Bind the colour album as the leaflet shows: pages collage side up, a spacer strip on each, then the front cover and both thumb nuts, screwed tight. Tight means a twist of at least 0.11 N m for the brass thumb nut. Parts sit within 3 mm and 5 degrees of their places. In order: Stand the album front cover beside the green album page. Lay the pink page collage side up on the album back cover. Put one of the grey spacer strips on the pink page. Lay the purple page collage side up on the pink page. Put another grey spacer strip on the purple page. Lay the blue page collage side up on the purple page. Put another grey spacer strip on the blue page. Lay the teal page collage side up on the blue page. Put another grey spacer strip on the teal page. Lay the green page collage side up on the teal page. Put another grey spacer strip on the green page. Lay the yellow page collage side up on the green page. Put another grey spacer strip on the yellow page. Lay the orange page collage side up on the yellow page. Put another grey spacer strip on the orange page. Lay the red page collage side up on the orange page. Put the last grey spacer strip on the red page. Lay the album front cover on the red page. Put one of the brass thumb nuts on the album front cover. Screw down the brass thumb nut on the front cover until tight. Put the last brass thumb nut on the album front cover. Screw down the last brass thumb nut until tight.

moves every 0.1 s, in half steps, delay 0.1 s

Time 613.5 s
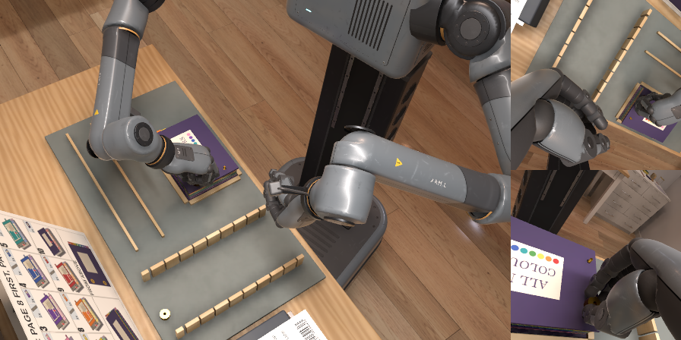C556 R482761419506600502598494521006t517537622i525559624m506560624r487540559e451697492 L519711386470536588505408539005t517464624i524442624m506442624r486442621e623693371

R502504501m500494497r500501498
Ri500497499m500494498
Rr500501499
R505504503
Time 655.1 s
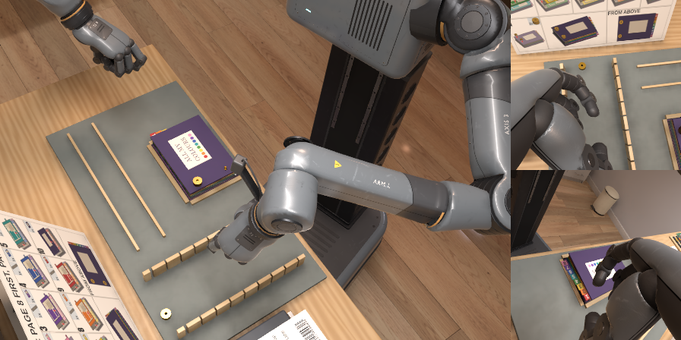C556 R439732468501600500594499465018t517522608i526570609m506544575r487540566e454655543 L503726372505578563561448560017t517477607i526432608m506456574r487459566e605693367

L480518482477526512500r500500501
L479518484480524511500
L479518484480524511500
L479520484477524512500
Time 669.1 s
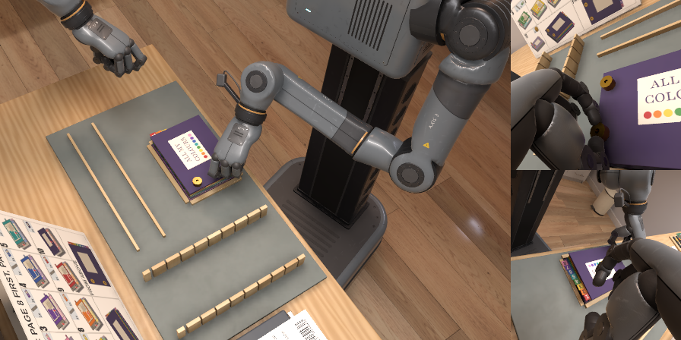C556 R439732468501600500594499465018t517522608i526570609m506544575r487540566e454655543 L499763426499600498544502590005t516470608i525443609m506455565r487458558e591731412

L501502498
hold
hold
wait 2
L500502500500506500500t501493498i499506497e501496487
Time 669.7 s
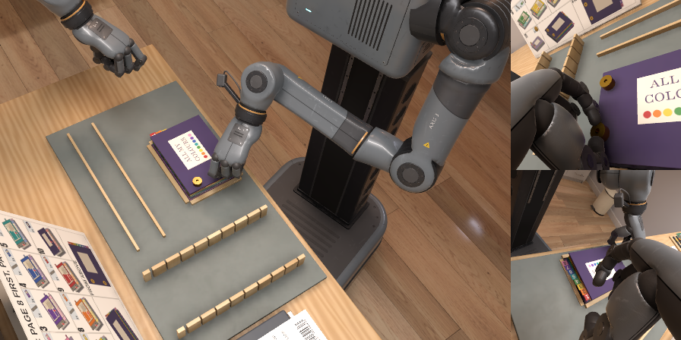C556 R439732468501600500594499465018t517522608i526570609m506544575r487540566e454655543 L499764426499600498544502590005t516470608i525443609m506455565r487458558e591731412

L500502500500514500500t501492497i499507496m500500499r500500499
L500502500500524500500
L498502499500532500500m500500499
L498502499500536500500
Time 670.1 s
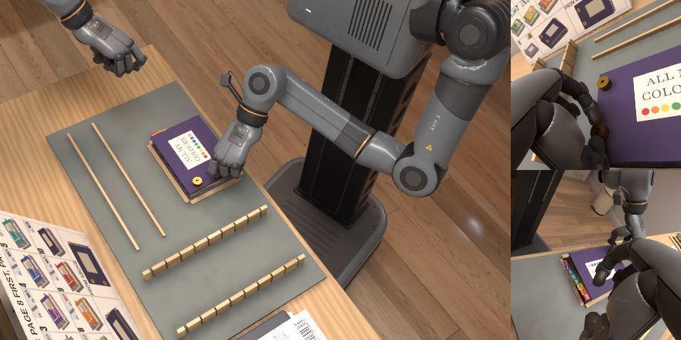C556 R439732468501600500594499465018t517522608i526570609m506544575r487540566e454655543 L498764426499600498555503583004t516470608i525443609m506455564r487458557e594729406

L498502499500536500500t502492497
L498502499500534500500r500499500
L497502501500534500500
L497504501500536500500e514480460
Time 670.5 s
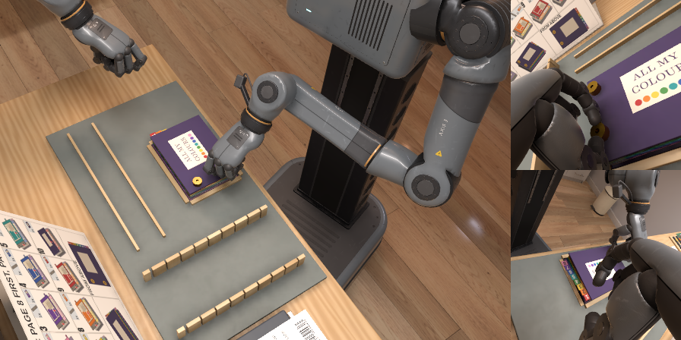C556 R440732468501600500594499465018t517522608i526570609m506544575r487540566e454655543 L498764426498600498573503569005t517470608i525443609m506455564r486458557e596727401

L499504502500536500500e512478459
L499504502500536500500
L499504502500536500500
L499504502500534500500
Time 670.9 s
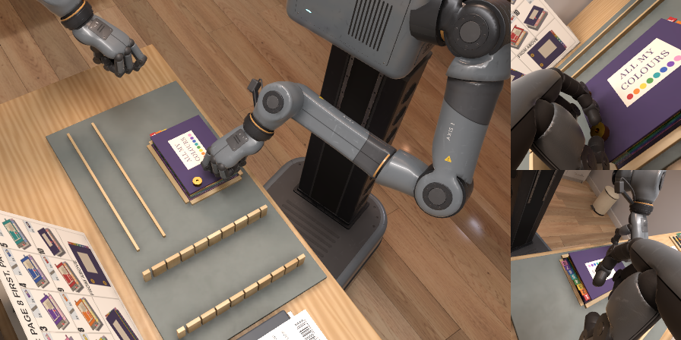C556 R439732467501600500594499465018t517522608i526570609m506544575r487540566e454655543 L497764426498600498590503544005t517470608i525443609m506455564r486457557e600722391

L499506502500534500500
L499506502501536498500
L499506502501536498500
L499506502500536500500e501468466
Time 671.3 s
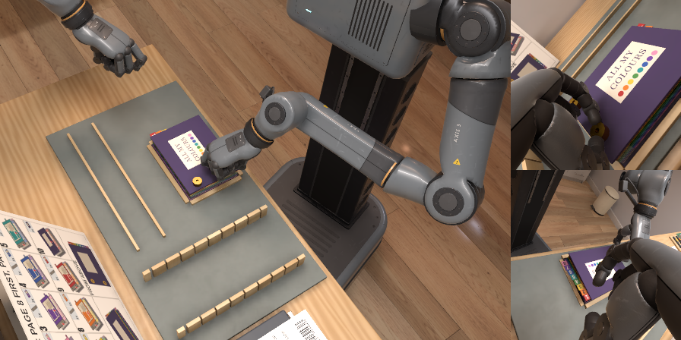C556 R440732468501600500594499465018t517522608i526570609m506544575r487540566e454655543 L497764426498600499598502520005t517470608i525443609m506455564r486457557e601716385

L501506503500536500500
L501506503500534500500
L501506503503534499500
L501506503501536498500
